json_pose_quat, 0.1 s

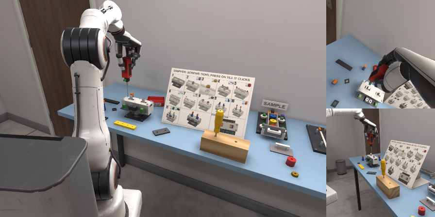R 691 50 1091, -1 -1 -100, 94 -34 0, 35, tips 22 37 176, 33 93 178, 9 93 178, -14 60 79, -31 59 72. Base. Camera -354 -218 1391, 89 6 -46, 8 -100 2
{"arm": {"position": [0.691, 0.050, 1.091], "rotation": [0.001, 0.819, 0.574, -0.005], "gripper": 0.035, "thumb": [0.022, 0.037, 0.176], "index": [0.033, 0.093, 0.178], "middle": [0.009, 0.093, 0.178], "ring": [-0.014, 0.060, 0.079], "little": [-0.031, 0.059, 0.072]}, "base": [0.000, 0.000, 0.000]}

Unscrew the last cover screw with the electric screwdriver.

{"arm": {"position": [0.692, 0.050, 1.087], "rotation": [0.003, 0.818, 0.576, -0.004], "gripper": 0.020, "thumb": [0.025, 0.073, 0.164], "index": [0.031, 0.075, 0.172], "middle": [0.008, 0.075, 0.171], "ring": [-0.014, 0.061, 0.079], "little": [-0.030, 0.059, 0.073]}}
